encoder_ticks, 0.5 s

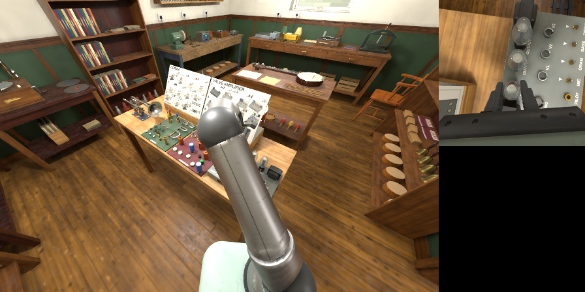R joints -44 43 -43 91 7 66 112, 557 61 151, -13 -39 -91, -95 31 0, 29. Torso joints 505. Head 5 46. Camera 13 157 718, 70 6 -72, 8 -100 0
1552,2539,1563,3081,2123,2797,3322,29,505,2100,2569

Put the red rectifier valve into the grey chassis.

1553,2547,1568,3087,2127,2784,3323,21,505,2099,2569
